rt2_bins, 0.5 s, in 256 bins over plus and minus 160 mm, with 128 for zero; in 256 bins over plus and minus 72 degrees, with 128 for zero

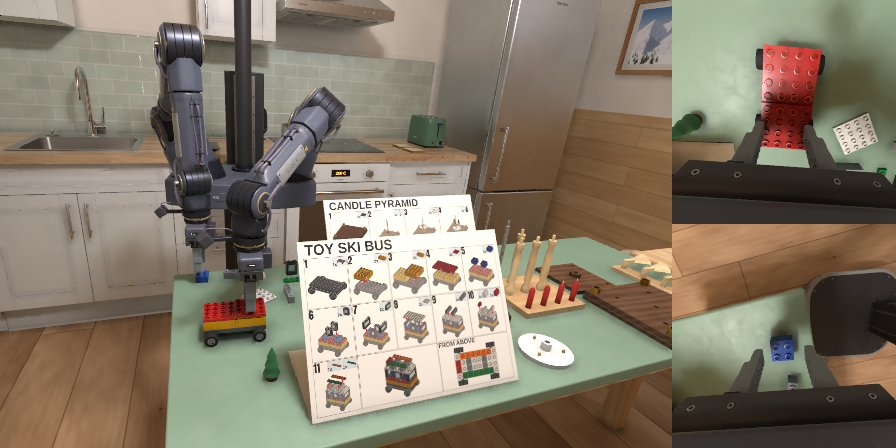R 358 -108 810, 0 0 -100, -100 -2 0, 50. L 605 28 841, 0 0 -100, -100 -8 0, 48. Base. Camera 1372 47 1298, -92 19 -34, 18 98 6

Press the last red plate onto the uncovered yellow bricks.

0 128 128 128 128 128 128 140 128 128 122 128 128 128 168 128 128 128
